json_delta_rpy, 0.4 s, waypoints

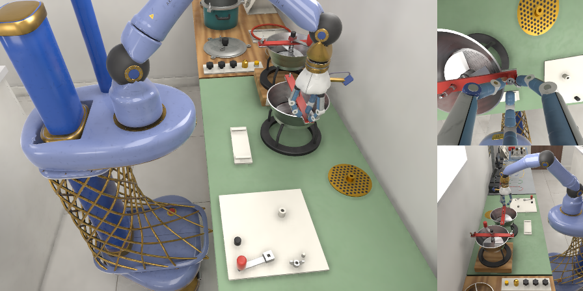R 552 -75 191, 1 0 -100, -64 -77 -1, 22, tips 0 -17 146, 20 9 148, -15 9 147. Base. Camera 234 -757 755, 6 71 -70, 100 -9 -1

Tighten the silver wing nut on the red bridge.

{"arm": {"position": {"x": 2.2, "y": 1.0, "z": -0.1}, "rotation": {"roll": 0.3, "pitch": 0.0, "yaw": -7.0}, "grip": 0.05, "thumb": {"thumb_x": 0.0, "thumb_y": -3.0, "thumb_z": 1.0}, "index": {"index_x": -12.3, "index_y": -0.9, "index_z": -3.9}, "middle": {"middle_x": -0.2, "middle_y": 0.1, "middle_z": -0.4}}, "base": {"forward": 0.2, "left": -0.1, "turn_left": 0.0}}
